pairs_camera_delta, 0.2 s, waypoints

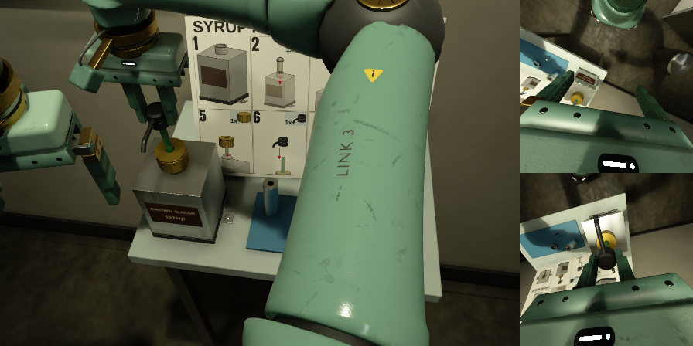R -143 -83 613, 6 60 80, -98 -10 14, 31. L -211 25 447, 6 60 79, -99 11 -2, 110. Camera 696, -6 -60 -79

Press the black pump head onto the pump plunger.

R: position x=-1 y=+3 z=+3 grip=-31 | L: position x=+1 y=+0 z=+0
